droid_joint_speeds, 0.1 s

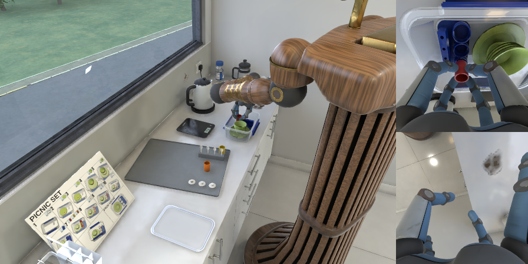R joints 66 77 -97 82 79 -81 49, 695 -539 168, -1 2 -100, 85 -53 -2, 53, tips 0 -37 179, 146 0 158, 0 36 179, -146 0 157. L joints 1 66 -93 73 54 -86 60, 688 -132 79, 18 16 -97, -95 29 -13, 30, tips 0 24 178, 26 0 179, 0 -25 178, -24 0 178. Torso joints 502. Base. Camera -478 1032 1102, 67 -47 -57, -59 -81 -2

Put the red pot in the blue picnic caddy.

[0.00, 0.00, 0.00, 0.00, 0.00, 0.00, 0.00, 0.73, 0.000, 0.000, 0.000, 0.000, 0.000, 0.000, 0.000, 0.000, 0.000, 0.000, 0.000, 0.000, -0.04, -0.02, -0.01, -0.08, -0.02, 0.00, 0.00, 0.93, 0.000, 0.000, 0.000, 0.000, 0.000, 0.000, 0.000, 0.000, 0.000, 0.000, 0.000, 0.000, 0.000, 0.000, 0.000, 0.00]
